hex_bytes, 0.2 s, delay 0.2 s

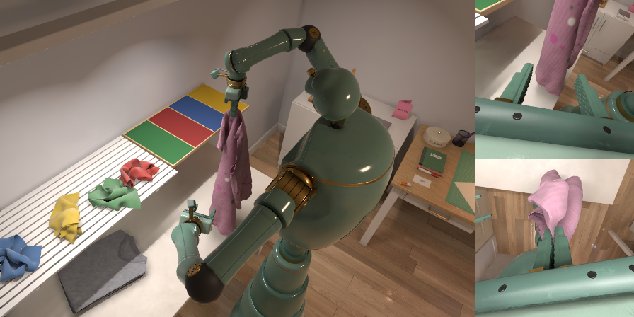R 44 760 1006, 0 100 -1, 26 1 97, 3. L -45 1035 758, 23 45 86, 96 1 -27, 60. Base. Camera 2302, 5 70 71, 100 -8 0

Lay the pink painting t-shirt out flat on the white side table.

800800800800800800F937538E394283A9017DD80A800800800
